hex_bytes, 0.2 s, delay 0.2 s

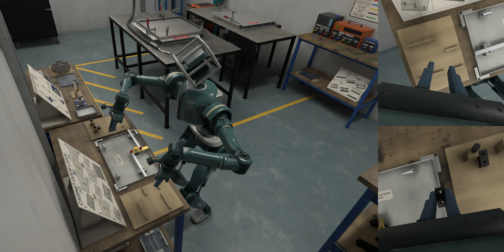R -419 977 1191, -35 92 -20, -51 0 86, 19. L -97 916 748, -39 92 -1, -3 0 100, 30. Base. Camera 1055, 3 62 79, 100 -5 0

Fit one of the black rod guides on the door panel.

7B559C7DC81B7FD7F1FF6800800800800800800B9A800800800
